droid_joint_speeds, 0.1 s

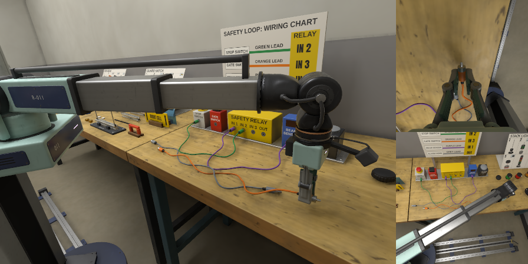R joints 31 89 208 189 0 -88 21, 781 -448 51, 0 0 -100, -79 -61 0, 13. Torso joints 611. Base. Camera 487 -793 381, 17 92 -37, 97 -22 -10

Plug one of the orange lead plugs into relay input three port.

[-0.19, 0.05, -0.044, -0.043, 0.00, -0.05, -0.56, 1.00, 0.000, 0.000, 0.000, 0.00]
